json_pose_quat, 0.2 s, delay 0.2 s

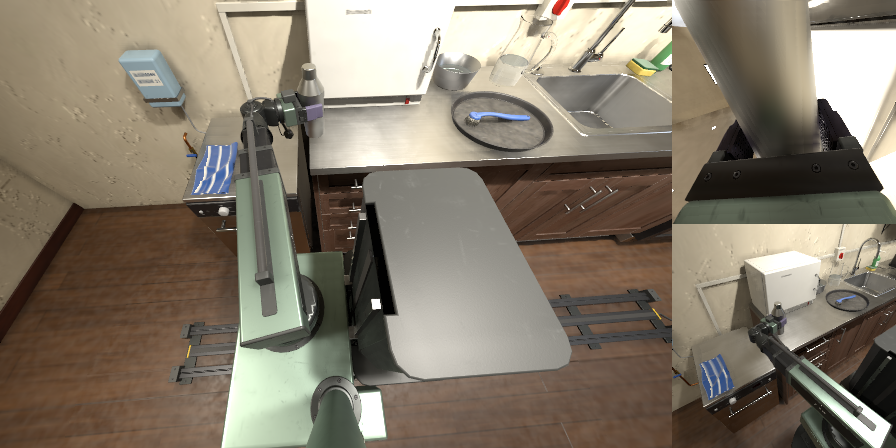R -26 -580 1035, -95 -30 0, 30 -95 1, 73. Base. Camera -49 102 1431, -3 -52 -85, -100 7 0
{"arm": {"position": [-0.026, -0.580, 1.035], "rotation": [0.109, 0.701, 0.105, -0.697], "gripper": 0.073}, "base": [0.000, 0.000, 0.000]}

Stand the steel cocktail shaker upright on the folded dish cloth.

{"arm": {"position": [0.074, -0.600, 1.034], "rotation": [0.134, 0.693, 0.131, -0.696], "gripper": 0.063}}
